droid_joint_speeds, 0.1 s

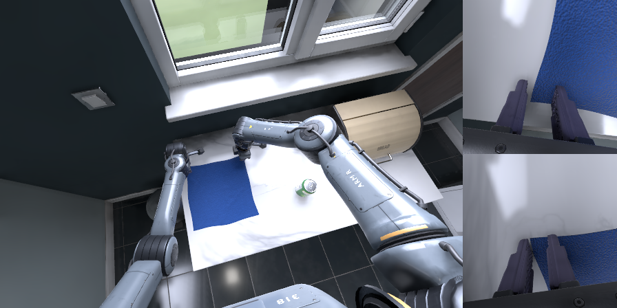R joints 69 8 -127 49 -46 7 53, 524 -149 93, 0 0 -100, -100 3 0, 21. L joints 22 -7 -12 53 11 -76 91, 533 125 93, 0 0 -100, -100 4 0, 32. Torso joints 771. Base. Head -14 69. Camera 215 -14 979, 35 -9 -93, -25 -97 0

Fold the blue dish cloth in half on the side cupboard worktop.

[0.01, 0.07, 0.02, 0.15, 0.01, -0.08, 0.03, 0.90, -0.07, 0.01, -0.02, 0.09, 0.02, -0.03, -0.01, 0.89, 0.000, 0.000, 0.000, 0.00, 0.00, 0.00]
